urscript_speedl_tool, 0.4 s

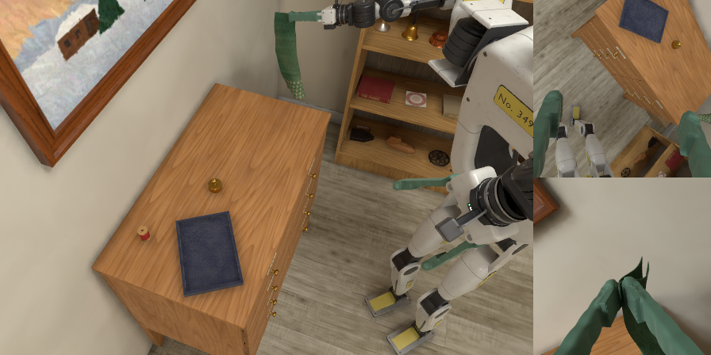R 93 873 1345, -91 25 32, 39 36 85, 2. L 255 626 365, -34 89 31, -29 -41 87, 124. Camera 1242, 0 81 59, 100 0 0

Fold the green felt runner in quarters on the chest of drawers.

speedl(in_tool([0.019, 0.043, 0.006, -0.02, 0.00, 0.11]), a=5) # right
rq_move(255) # right
speedl(in_tool([0.000, 0.000, 0.000, 0.00, 0.00, 0.00]), a=5) # left
rq_move(0) # left
